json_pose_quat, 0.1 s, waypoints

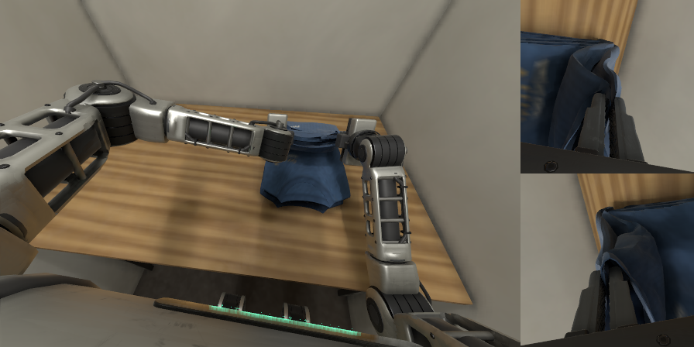R 559 -180 177, 85 1 -53, -53 -1 -85, 6. L 554 22 176, 85 1 -53, 53 1 85, 7. Base. Head 8 52. Camera 114 10 528, 61 9 -79, 14 -99 0
{"right": {"position": [0.559, -0.180, 0.177], "rotation": [0.345, -0.624, 0.613, -0.341], "gripper": 0.006}, "left": {"position": [0.554, 0.022, 0.176], "rotation": [0.340, 0.613, 0.624, 0.345], "gripper": 0.007}, "base": [0.000, 0.000, 0.000], "head": [0.140, 0.909]}

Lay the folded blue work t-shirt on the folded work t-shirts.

{"right": {"position": [0.555, -0.181, 0.164], "rotation": [0.366, -0.613, 0.601, -0.360]}, "left": {"position": [0.550, 0.020, 0.172], "rotation": [0.363, 0.599, 0.612, 0.368], "gripper": 0.005}, "head": [0.138, 0.894]}
